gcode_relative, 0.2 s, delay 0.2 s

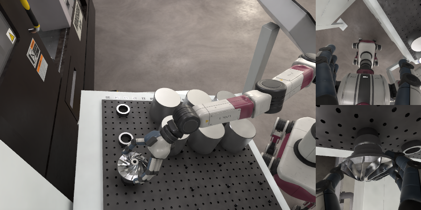R 848 -597 1151, 74 -41 -53, 41 91 -13, 95, tips 0 -57 146, 23 42 147, 0 56 147, -23 52 147. L 460 -1 1339, 0 0 -100, 0 -100 0, 126, tips 0 76 145, 23 -74 147, 0 -74 147, -23 -74 147. Camera 1043 -297 1836, -50 -42 -76, -57 82 -8

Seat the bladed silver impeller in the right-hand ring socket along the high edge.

T1 G91 G1 X-3.1 Y3.8 Z11.8 A-0.2 B-0.2 C0.0 S80.4
